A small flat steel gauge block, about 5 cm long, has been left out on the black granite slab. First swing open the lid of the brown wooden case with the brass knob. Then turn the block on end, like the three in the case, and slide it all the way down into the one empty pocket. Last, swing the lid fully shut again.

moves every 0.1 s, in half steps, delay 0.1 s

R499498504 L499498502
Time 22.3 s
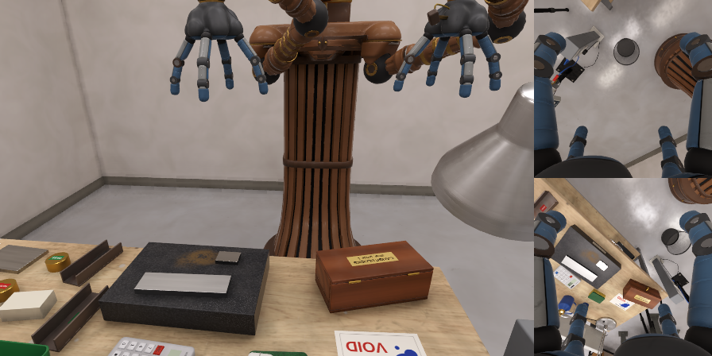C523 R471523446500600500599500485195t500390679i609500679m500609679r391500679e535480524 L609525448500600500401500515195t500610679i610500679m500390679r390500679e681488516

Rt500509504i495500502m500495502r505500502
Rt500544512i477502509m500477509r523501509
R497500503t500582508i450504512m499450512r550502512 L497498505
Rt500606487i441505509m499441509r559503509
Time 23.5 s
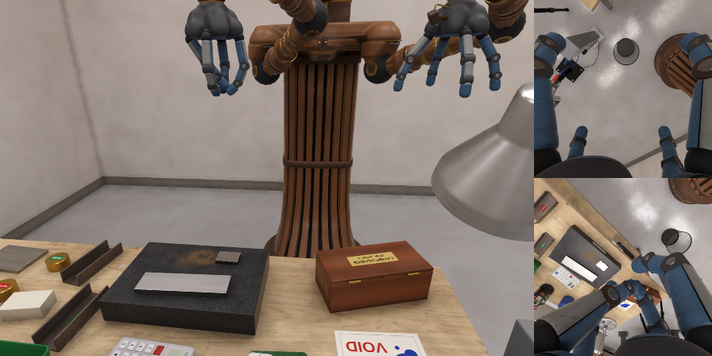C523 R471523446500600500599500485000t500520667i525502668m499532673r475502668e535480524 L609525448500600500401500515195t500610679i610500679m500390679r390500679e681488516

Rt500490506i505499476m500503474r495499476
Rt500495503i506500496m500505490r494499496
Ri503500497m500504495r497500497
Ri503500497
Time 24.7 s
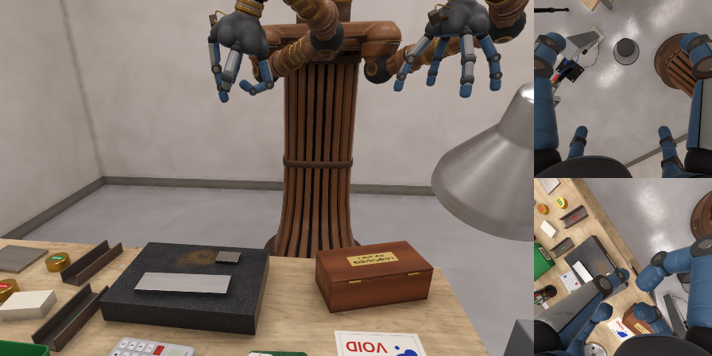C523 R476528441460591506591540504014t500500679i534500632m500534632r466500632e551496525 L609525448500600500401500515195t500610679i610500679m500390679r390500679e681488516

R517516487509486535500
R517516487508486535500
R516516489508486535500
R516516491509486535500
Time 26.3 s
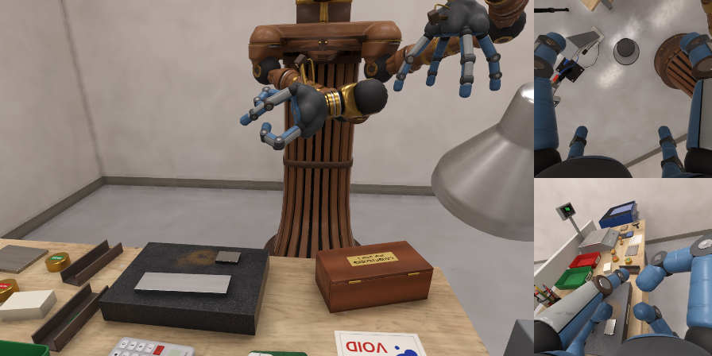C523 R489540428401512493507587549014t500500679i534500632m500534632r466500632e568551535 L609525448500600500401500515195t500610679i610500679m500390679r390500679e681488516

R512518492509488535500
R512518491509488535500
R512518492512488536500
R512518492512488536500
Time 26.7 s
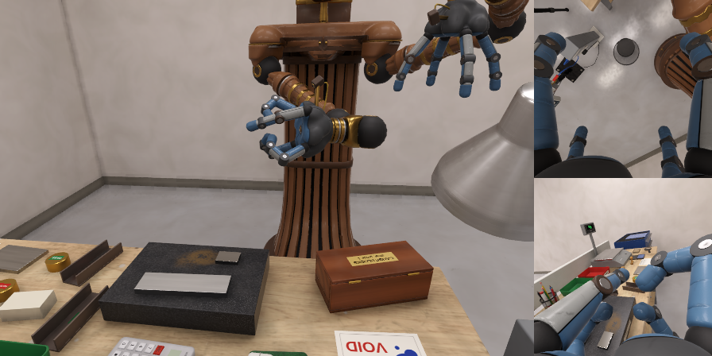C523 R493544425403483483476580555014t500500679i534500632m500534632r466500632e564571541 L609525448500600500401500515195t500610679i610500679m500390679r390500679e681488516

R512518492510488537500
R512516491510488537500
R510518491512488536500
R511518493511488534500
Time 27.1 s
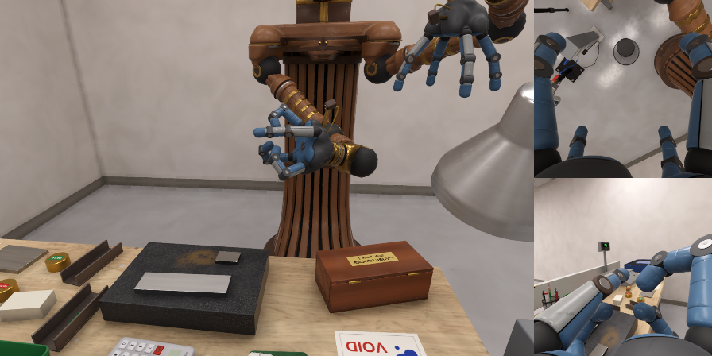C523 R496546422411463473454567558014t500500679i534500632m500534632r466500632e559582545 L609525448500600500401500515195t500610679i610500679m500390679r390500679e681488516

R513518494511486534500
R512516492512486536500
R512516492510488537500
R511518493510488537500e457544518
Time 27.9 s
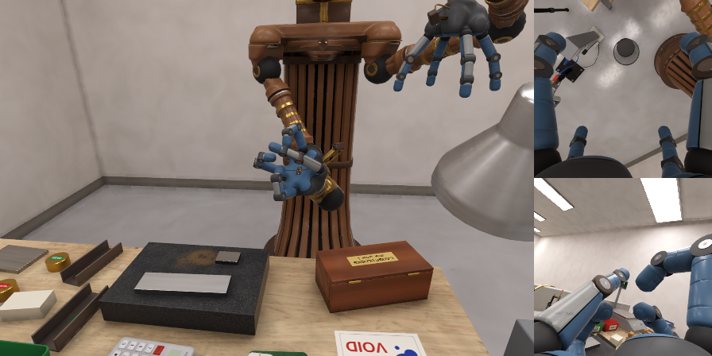C523 R504554417447432450420522555014t500500679i534500632m500534632r466500632e543605556 L609525448500600500401500515195t500610679i610500679m500390679r390500679e681488516

R513516494513488534500
R514516496515488533500
R514516496518488535500
R514514496518490535500
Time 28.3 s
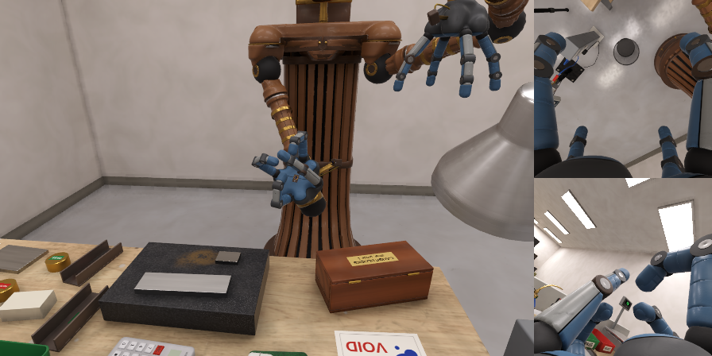C523 R508558415469428438413494549014t500500679i534500632m500534632r466500632e532613562 L609525448500600500401500515195t500610679i610500679m500390679r390500679e681488516

R514516498519490532500
R516516500523490531500
R516516500525492531500
R516514500525494531500
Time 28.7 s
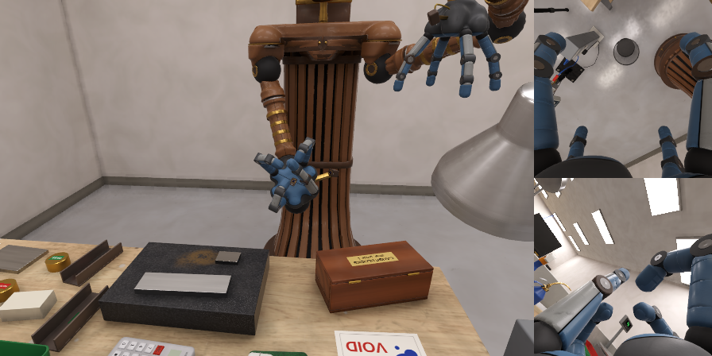C523 R513563413493436424416463539014t500500679i534500632m500534632r466500632e520621571 L609525448500600500401500515195t500610679i610500679m500390679r390500679e681488516

R516514500526494528500
R519514501528496526500
R518512504525498522500
R512510505519498518500
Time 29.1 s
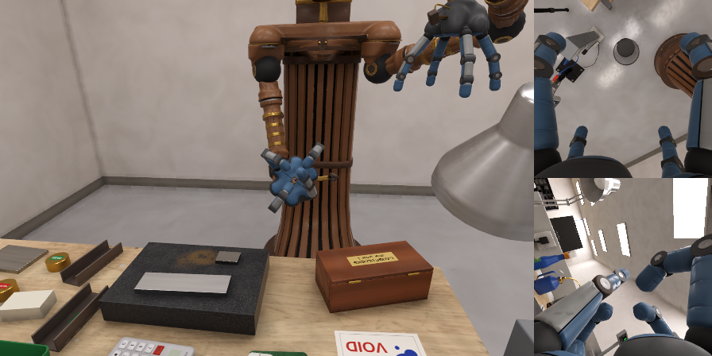C523 R518567412504450413423443529014t500500679i534500632m500534632r466500632e513624575 L609525448500600500401500515195t500610679i610500679m500390679r390500679e681488516

R509506504516500514500
R509506502516500512500
R511506501516498512500
R509508504516498512500
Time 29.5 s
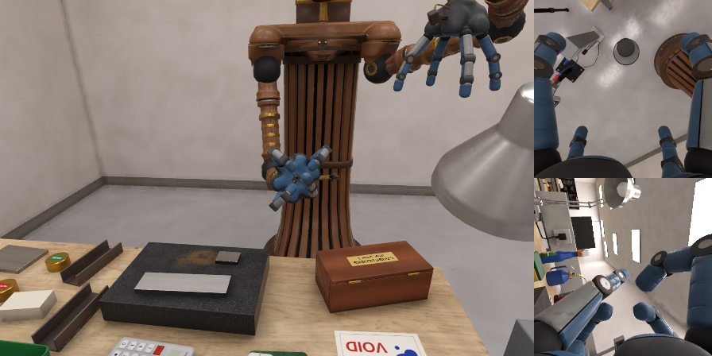C523 R520569412509464407431431520014t500500679i534500632m500534632r466500632e502626577 L609525448500600500401500515195t500610679i610500679m500390679r390500679e681488516

R511510503516500514500
R513508503516500514500e464496489
R515510502522498519500e465492487
R519514503527496524500e462488481
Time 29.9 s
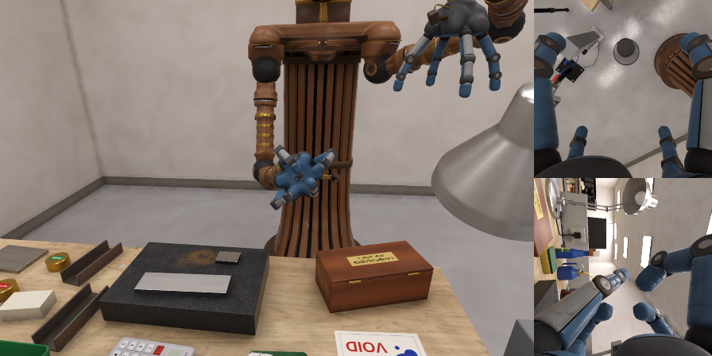C523 R523572412512475404438423512014t500500679i534500632m500534632r466500632e496626576 L609525448500600500401500515195t500610679i610500679m500390679r390500679e681488516

R522516504530496525500e463484477
R522518504530496525500e467484470
R522514504530494525500
R522516506530494525500
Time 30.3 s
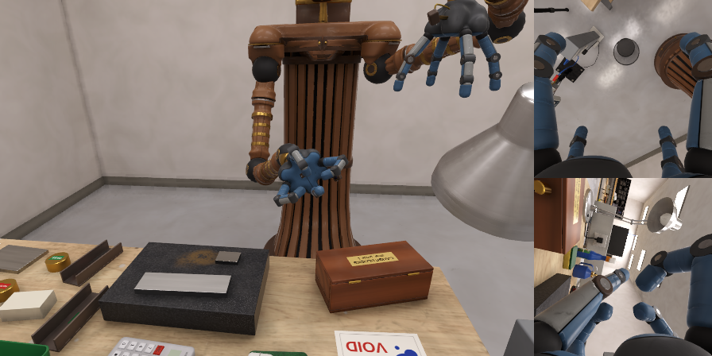C523 R529578412517502402456411490014t500500679i534500632m500534632r466500632e488623571 L609525448500600500401500515195t500610679i610500679m500390679r390500679e681488516

R520514505530494525500
R520514505530492525500
R519514503530492525500
R520516505530494525500
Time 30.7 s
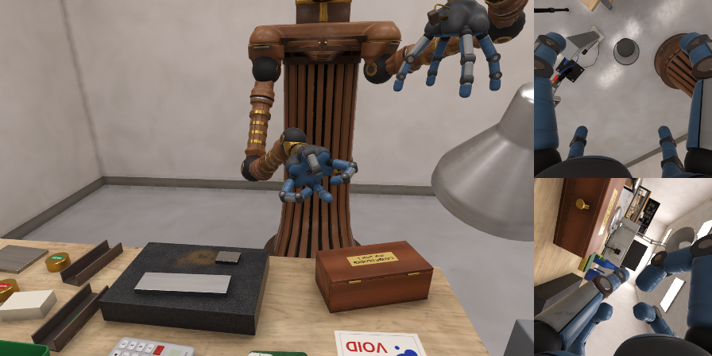C523 R534583413519526406475408469014t500500679i534500632m500534632r466500632e484617562 L609525448500600500401500515195t500610679i610500679m500390679r390500679e681488516

R520514505532494525500
R520514505532492525500
R520514505530492525500
R520516505530494525500
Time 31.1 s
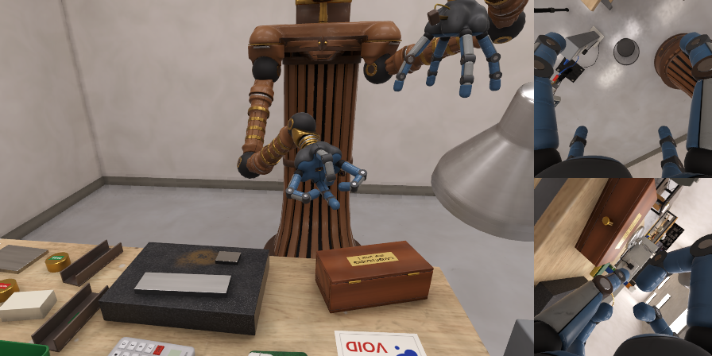C523 R538587414517547414491413451014t500500679i534500632m500534632r466500632e482610553 L609525448500600500401500515195t500610679i610500679m500390679r390500679e681488516

R520514505530494525500
R519514503527492524500e503440441
R511508503518496514500
hold
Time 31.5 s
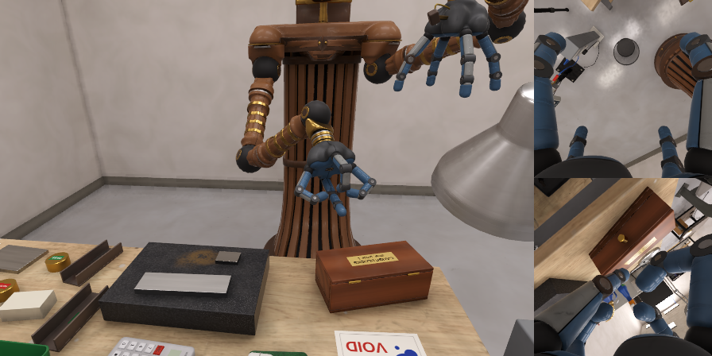C523 R542591415511565425509424435014t500500679i534500632m500534632r466500632e482600541 L609525448500600500401500515195t500610679i610500679m500390679r390500679e681488516

hold
R499496502500498500500
hold
hold
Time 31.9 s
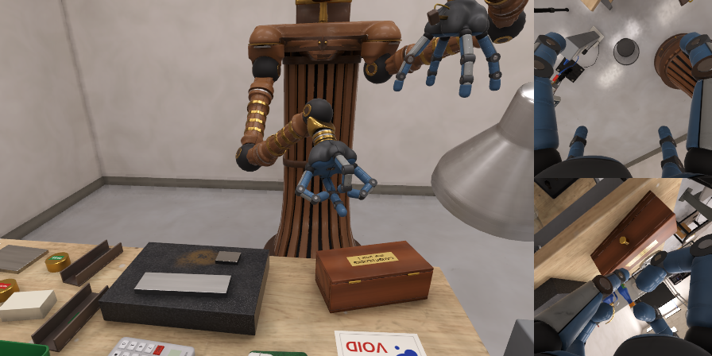C523 R542591415511567426510426434014t500500679i534500632m500534632r466500632e483598540 L609525448500600500401500515195t500610679i610500679m500390679r390500679e681488516

hold
hold
R497496503
hold
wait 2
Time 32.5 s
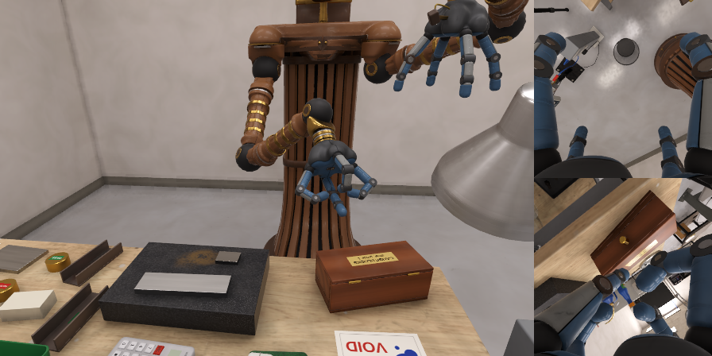C523 R542591415511567427510426434014t500500679i534500632m500534632r466500632e482598540 L609525448500600500401500515195t500610679i610500679m500390679r390500679e681488516

R502516499
R507536496498500501500
R514560490496500501500
R517574485496500499500
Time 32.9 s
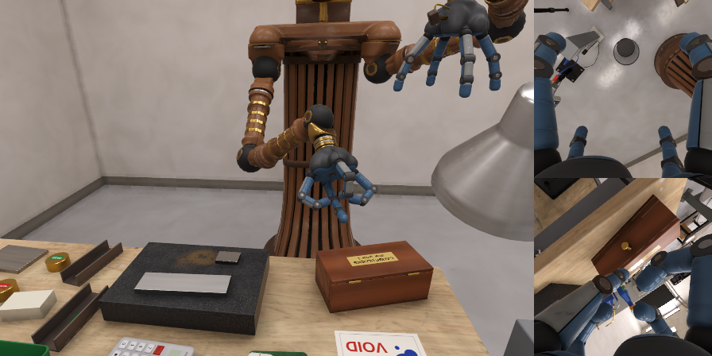C523 R543597414511566426510425434014t500500679i534500632m500534632r466500632e483599541 L609525448500600500401500515195t500610679i610500679m500390679r390500679e681488516

R516580483496500499500
R515570479496500499500
R513550472
R509524466
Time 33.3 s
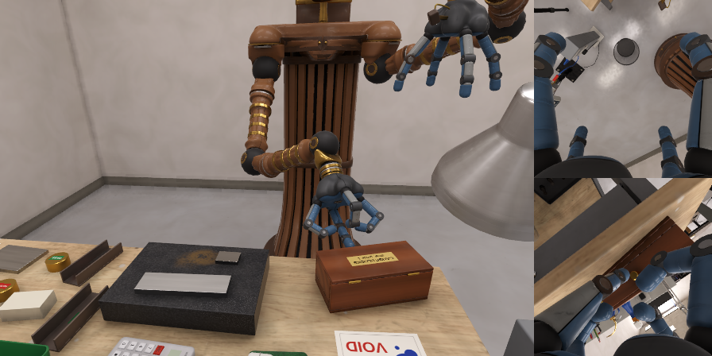C523 R547613409511565425510424436014t500500679i534500632m500534632r466500632e487604545 L609525448500600500401500515195t500610679i610500679m500390679r390500679e681488516

R504502470
R501486479502500499500e501472473
R500464492504500501500e498468469
R497442503506500500500e497464468
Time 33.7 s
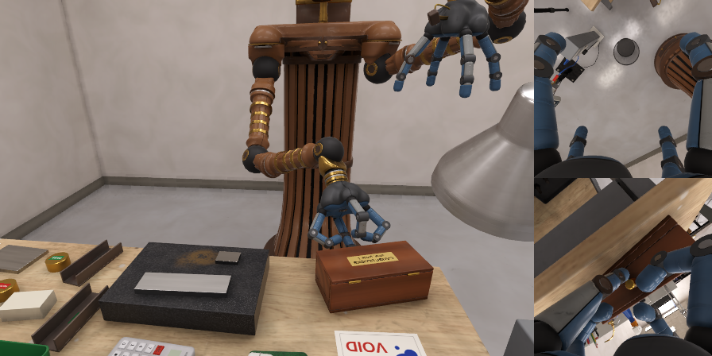C523 R549613403511566425510425435015t500499679i534500632m500534632r466500632e489600541 L609525448500600500401500515195t500610679i610500679m500390679r390500679e681488516

R499428504511500501500
R498422499513500501500
R501422489515500502500
R503424481515500502500
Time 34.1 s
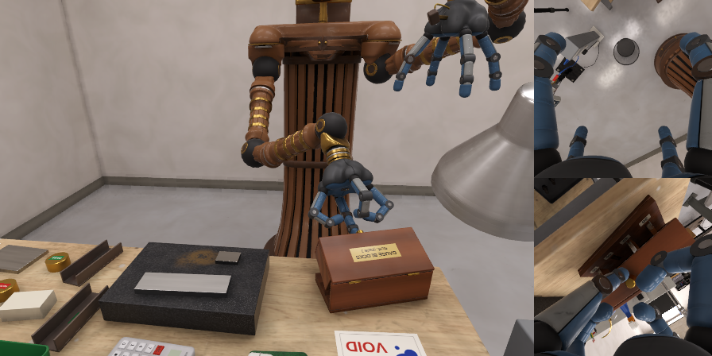C523 R549597402510572432511431428015t500499679i534500632m500534632r466500632e489588530 L609525448500600500401500515195t500610679i610500679m500390679r390500679e681488516

R505426472513500503500
R505432464513500503500t500502499
R504438453513500501500
R507446448511500501500
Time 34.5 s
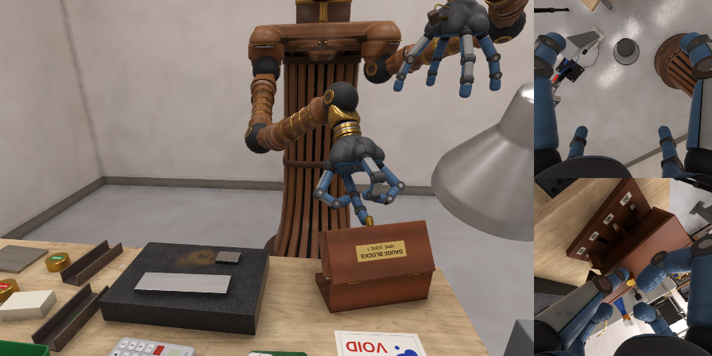C523 R550584395509578439512438422015t500500679i534500632m500534632r466500632e493574522 L609525448500600500401500515195t500610679i610500679m500390679r390500679e681488516

R507454442509500502500t500501499
R508462440
R507474442500500500500
R506484446
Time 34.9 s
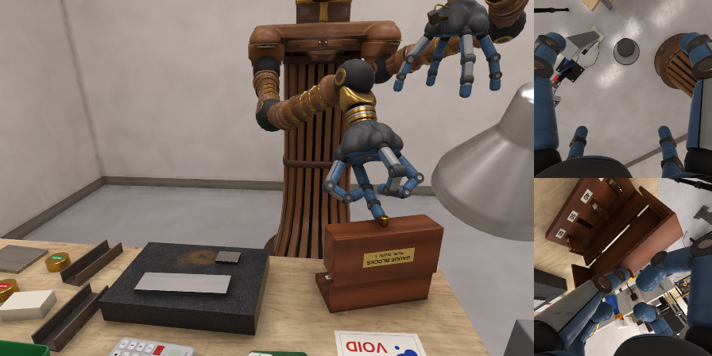C523 R552575380508582444512443418013t500501678i534500632m500534632r466500632e507547512 L609525448500600500401500515195t500610679i610500679m500390679r390500679e681488516

R502486456t500499500
R502486468t500499501
R499476490
R496460509
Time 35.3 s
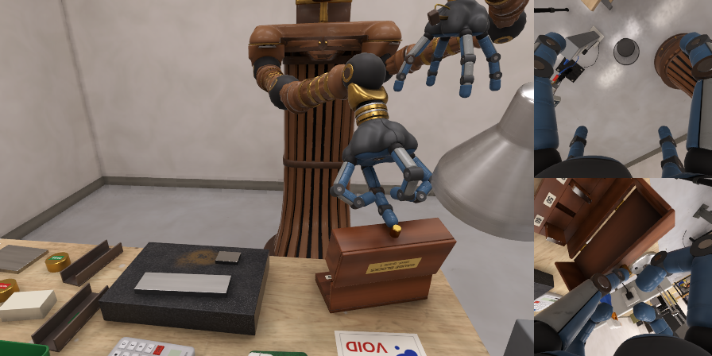C523 R554572372508582444512443419015t500500679i534500632m500534632r466500632e516532511 L609525448500600500401500515195t500610679i610500679m500390679r390500679e681488516

R490458517
R493462519
R497474513
R498488509
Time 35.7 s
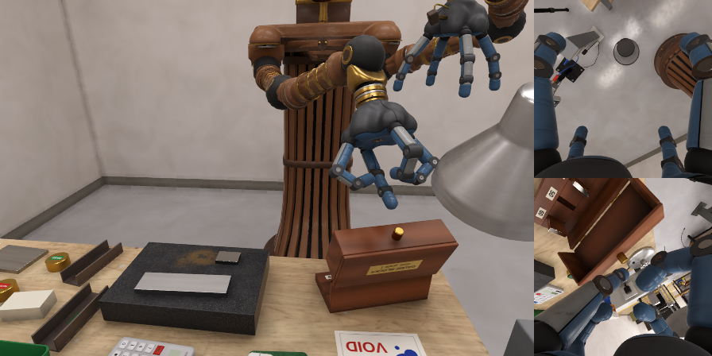C523 R553564375508582443512442419014t500500679i534500632m500534632r466500632e513534510 L609525448500600500401500515195t500610679i610500679m500390679r390500679e681488516

hold
hold
hold
hold
hold
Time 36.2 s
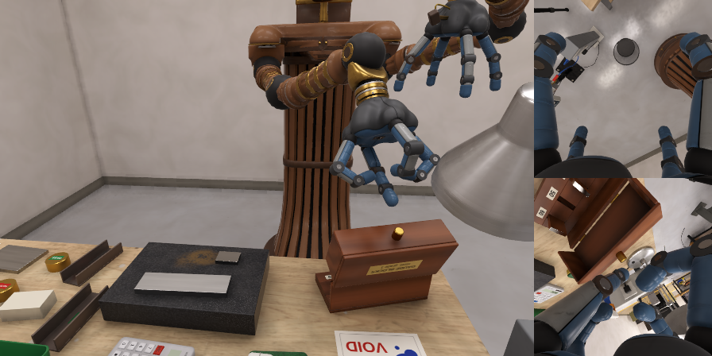C523 R553564375508582443512443419014t500500679i534500632m500534632r466500632e513534510 L609525448500600500401500515195t500610679i610500679m500390679r390500679e681488516

R496496507
hold
R496498507
hold
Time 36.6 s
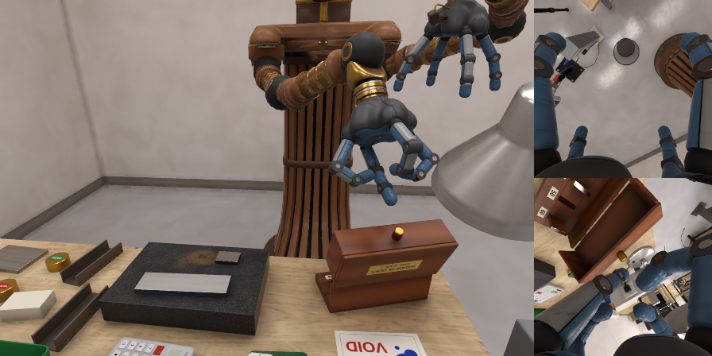C523 R553564375508582443512443419014t500500679i534500632m500534632r466500632e512534510 L609525448500600500401500515195t500610679i610500679m500390679r390500679e681488516

hold
Rt500487505m500493502
Rt500485505
R497498505t500485505m500493502
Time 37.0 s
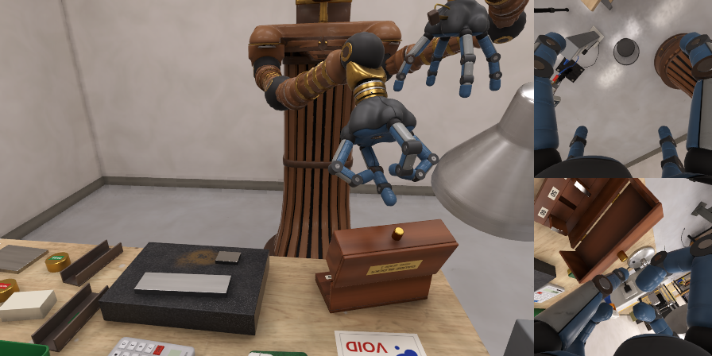C523 R553564375508582443512443419016t500497680i534500632m500533633r466500632e512534510 L609525448500600500401500515195t500610679i610500679m500390679r390500679e681488516

Rt500485504m500493502
Rt500485503m500493502
Rt500485503m500493502
Rt500485502m500492501
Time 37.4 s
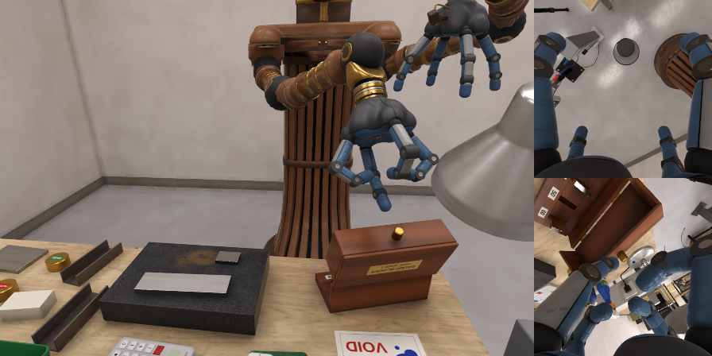C523 R552564375508582443512443419030t500473687i534500632m500522637r466500632e512534510 L609525448500600500401500515195t500610679i610500679m500390679r390500679e681488516

Rt500488501m500492501
Rm500492501
Rt500499499m500492501
Rt500503498m500492500
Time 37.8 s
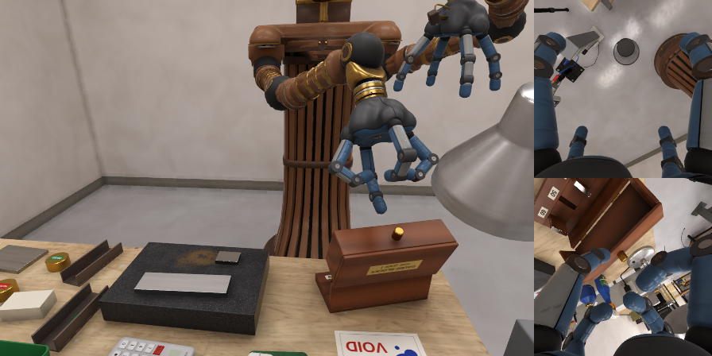C523 R552564375508582443512443419034t500459688i534500632m500513639r466500632e512534510 L609525448500600500401500515195t500610679i610500679m500390679r390500679e681488516

Rt500505498m500492500
Rt500505497m500492500
Rt500506497m500493500
R499498504t500506497m500496502
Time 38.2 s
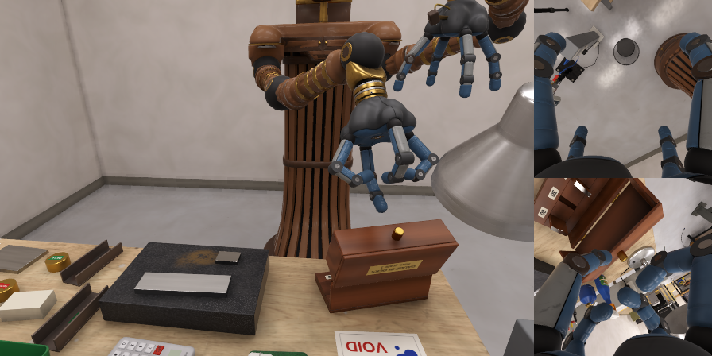C523 R552564375508582443512443419020t500464686i534500632m500504639r466500632e512534510 L609525448500600500401500515195t500610679i610500679m500390679r390500679e681488516

Rt500506496m500498504
Rt500506496m500500505
Rt500506496m500501505
Rt500505496m500501506
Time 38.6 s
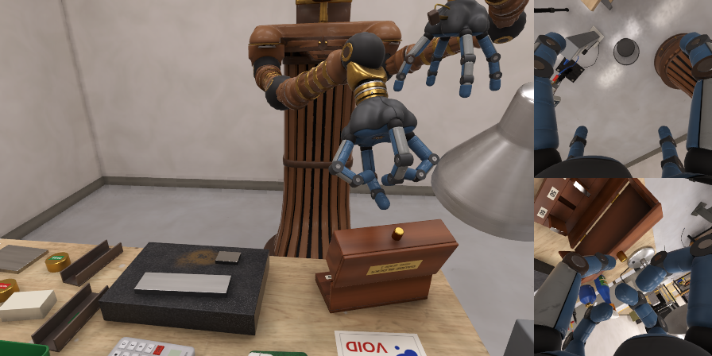C523 R553564375508582443512443419008t500473681i534500632m500500643r466500632e512534510 L609525448500600500401500515195t500610679i610500679m500390679r390500679e681488516

Rm500501506
R493498506499502498500t500501499m500502506
R487496506501506498500m500502506
R474496505501512496500m500503506
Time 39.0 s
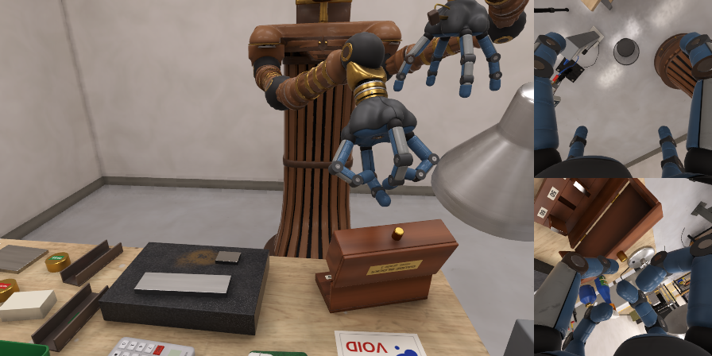C523 R552564375508582443511442419005t500478677i534500632m500502651r466500632e512535510 L609525448500600500401500515195t500610679i610500679m500390679r390500679e681488516

R464496506500520492500m500503506
R452498505501524489500m500503506
R445496505501528489500m500503505e482492496
R441496506501530489500m500503505
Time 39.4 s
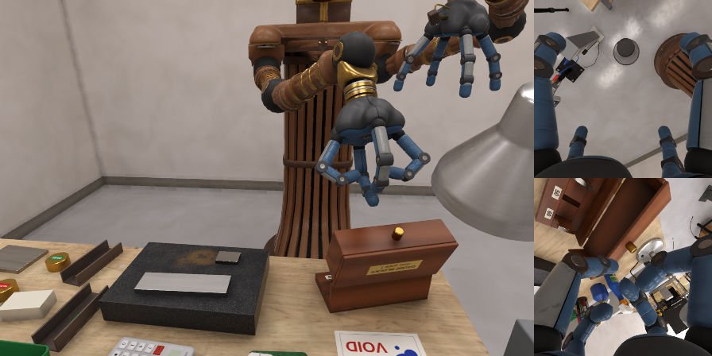C523 R545563375505582443497443418009t500477677i534500632m500506659r466500632e508536510 L609525448500600500401500515195t500610679i610500679m500390679r390500679e681488516

R443496505503530489500m500503505
R443496505503530489500m500503505
R443494505501530489500m500503505
R443496503501530489500m500504505
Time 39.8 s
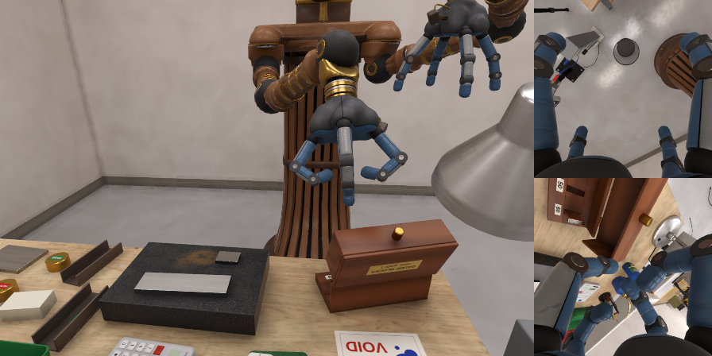C523 R531563375498583444471446421013t500477677i534500632m500510666r466500632e502537510 L609525448500600500401500515195t500610679i610500679m500390679r390500679e681488516

R441496504501530489500m500504505
R442498508501530489500m500504505
R444502509501530489500m500504505
R447508510503530489500m500505504
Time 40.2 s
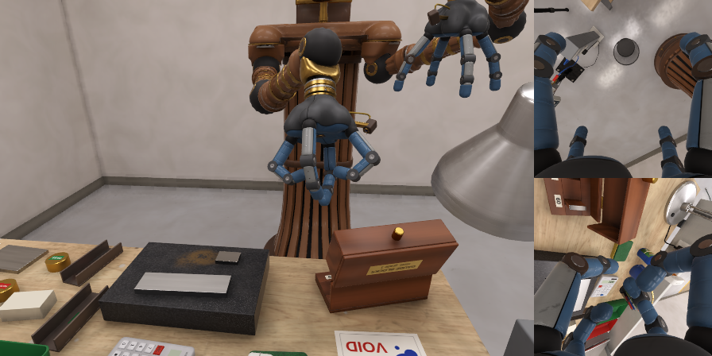C523 R519563376493584446449450430018t500477677i534500632m500516673r466500632e498537510 L609525448500600500401500515195t500610679i610500679m500390679r390500679e681488516

R448516514503530489500m500505504
R449522518501530489500m500505504
R451526519501530489500
R451528519501530489500
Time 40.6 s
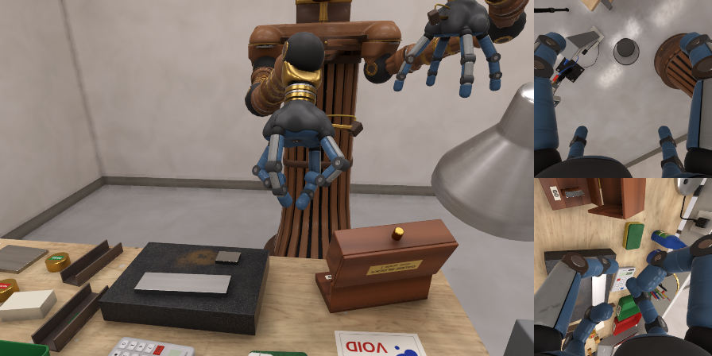C523 R509566378489585449432456441024t500477677i534500632m500521678r466500632e495540511 L609525448500600500401500515195t500610679i610500679m500390679r390500679e681488516

R451524519503530489500
R449526520503530489500
R451524519501530489500e484504500
R451528519501530489500
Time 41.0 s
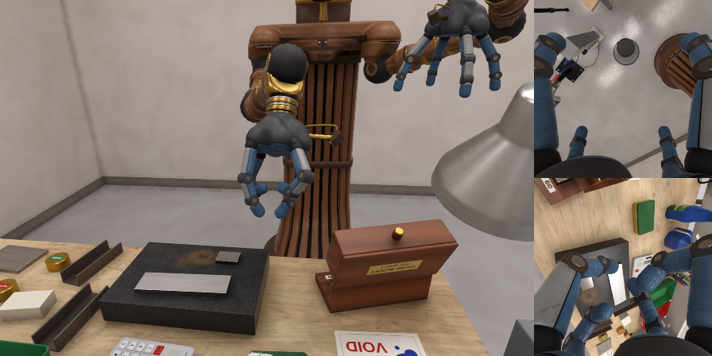C523 R498572381485587454417464458025t500477677i534500632m500523679r466500632e491545512 L609525448500600500401500515195t500610679i610500679m500390679r390500679e681488516

R449528518503530489500
R451528518503530489500
R451526519501530489500
R455532518502528491500
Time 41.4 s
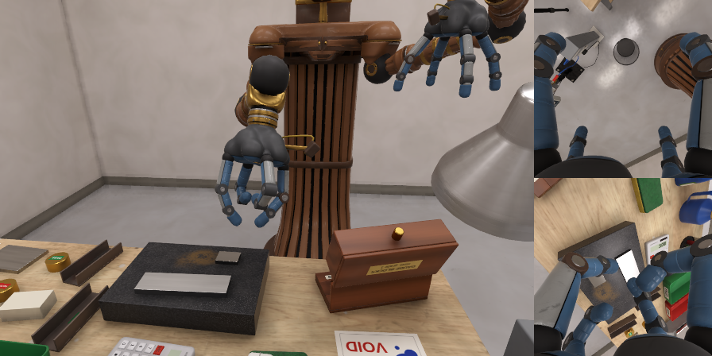C523 R488579385483589459407472478025t500477677i534500632m500523679r466500632e487548513 L609525448500600500401500515195t500610679i610500679m500390679r390500679e681488516

R462540512502526491500
R469548508502526491500
R473554507502526491500
R477556506502524491500
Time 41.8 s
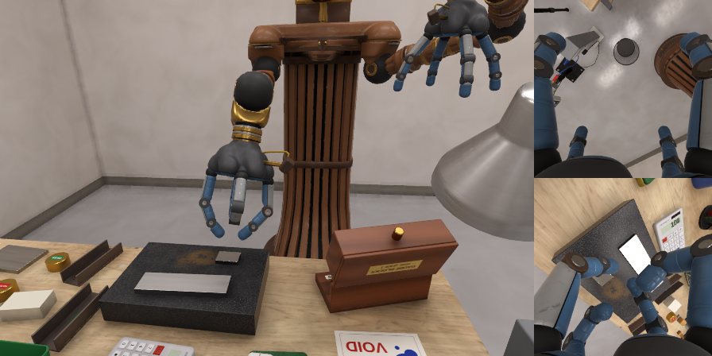C523 R478590387481592465402480500025t500477677i534500632m500523679r466500632e485551514 L609525448500600500401500515195t500610679i610500679m500390679r390500679e681488516

R481552505502520491500
R485540504500516494500
R487526506499512496500
R491514506
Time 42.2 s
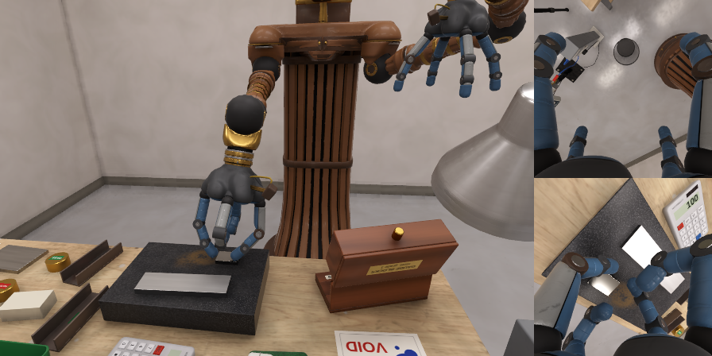C523 R475600387482593468402485513025t500477677i534500632m500523679r466500632e486550514 L609525448500600500401500515195t500610679i610500679m500390679r390500679e681488516

R496506507500502500500
hold
hold
hold
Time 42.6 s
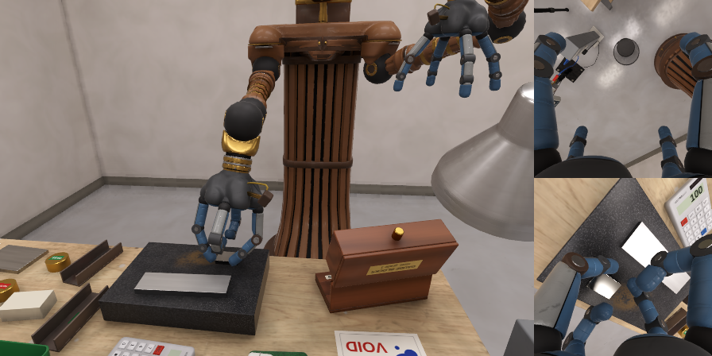C523 R474602387481593469402486516025t500477677i534500632m500523679r466500632e486551514 L609525448500600500401500515195t500610679i610500679m500390679r390500679e681488516

R499502504
R499508504
R500516506501498498500
R502520508
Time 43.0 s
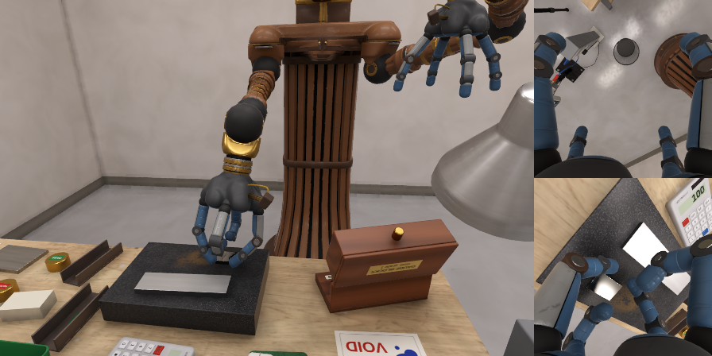C523 R474604387482593469402486515025t500477677i534500632m500523679r466500632e487551514 L609525448500600500401500515195t500610679i610500679m500390679r390500679e681488516

R501514510
R502508514500496500500
R501506518502488501500t500502498
R501506520504480501500t500503497
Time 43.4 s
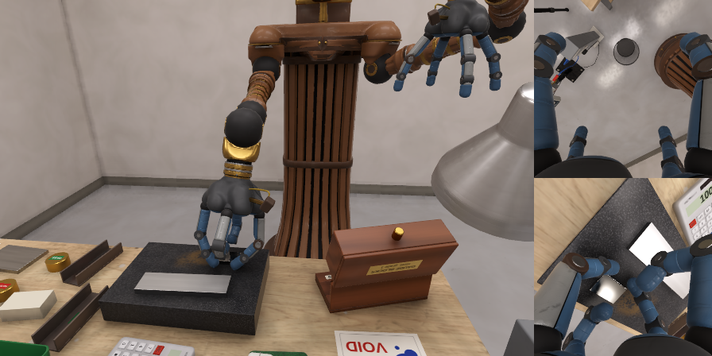C523 R475606389483594469402486512023t500480676i534500632m500523679r466500632e486553514 L609525448500600500401500515195t500610679i610500679m500390679r390500679e681488516

R503504520504472499500t500503495
R505502519504466499500t500503496
R503500520506464500500t500501498
R503498520506464500500t500503496m499499500
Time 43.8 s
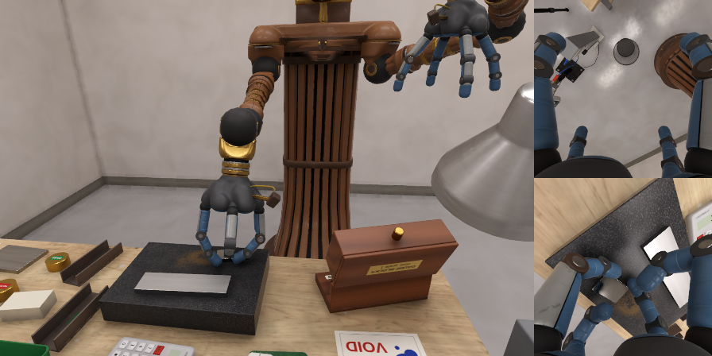C523 R477606392490594469401486490019t500484671i534500632m501523679r466500632e483560517 L609525448500600500401500515195t500610679i610500679m500390679r390500679e681488516

R503498520506464500500m497498500e483494505
R501498518504464501500m497498500
R497500519504464501500t500498502m497498499
R499500521504464499500t500496505m498499499
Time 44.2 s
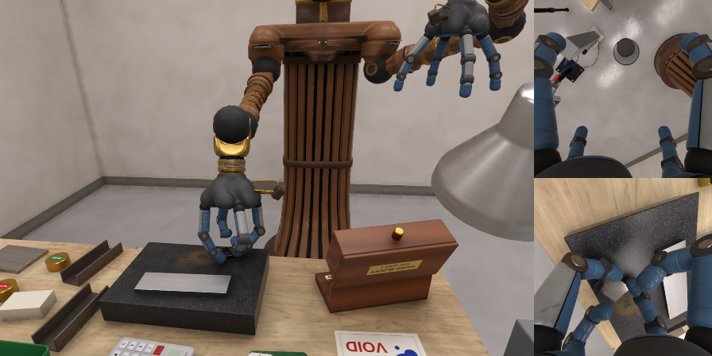C523 R478606396497596470410485460015t500486667i534500632m499521679r466500632e478562519 L609525448500600500401500515195t500610679i610500679m500390679r390500679e681488516

R497500519504464499500t500493508m500501499
R497502519502466499500t500490510m502502500
R498500515502472499500m502502501
R497500513502480499500t500499500
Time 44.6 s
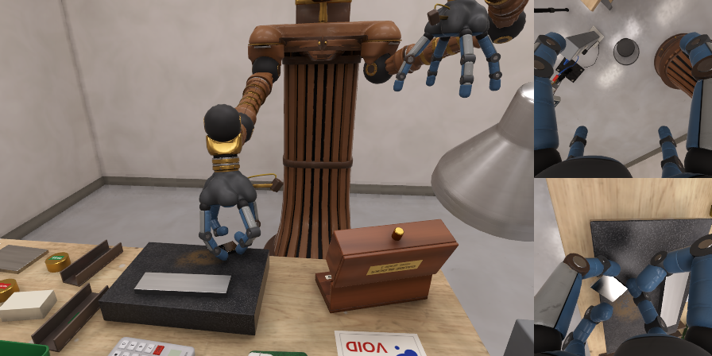C523 R478606399505596472422486438021t500481675i534500632m499522678r466500632e475564520 L609525448500600500401500515195t500610679i610500679m500390679r390500679e681488516

R496502509500490500500t500498498
Rt500496499
R497500503500500500500t500497498
Rt500501496
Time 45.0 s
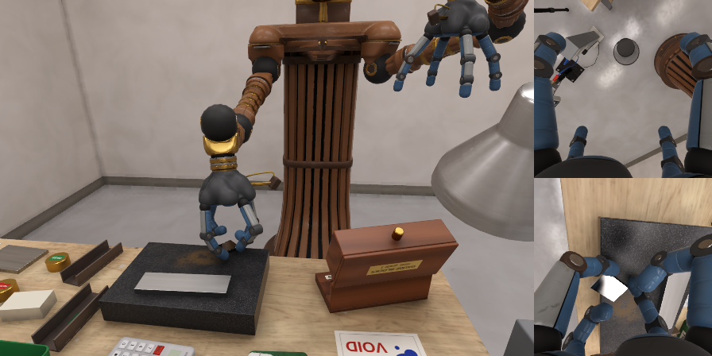C523 R478607400506596473426486435024t500478673i534500632m501522679r466500632e474565521 L609525448500600500401500515195t500610679i610500679m500390679r390500679e681488516

Rt500506495
R501498502502502499500t500504500m498501501
R503498503503510495500t500502501
R508496506506520490500t500500502m497501501
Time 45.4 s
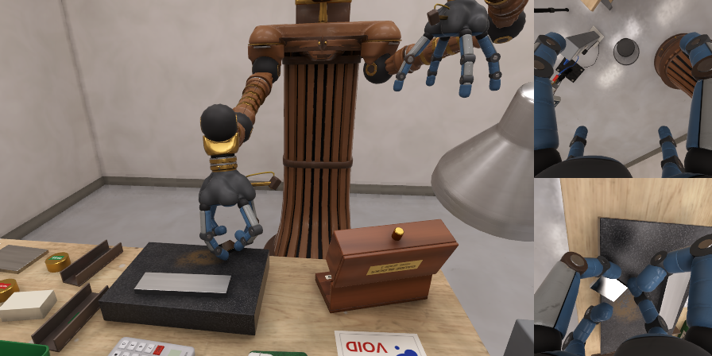C523 R478606400506596473425487436020t500483670i534500632m500522679r466500632e474564521 L609525448500600500401500515195t500610679i610500679m500390679r390500679e681488516

R510496508509526487500t500500502
R511498509510528485500t500499503m498499500
R509498510509526487500t500498503m500497499
R506500513506520490500t500497503m500496498
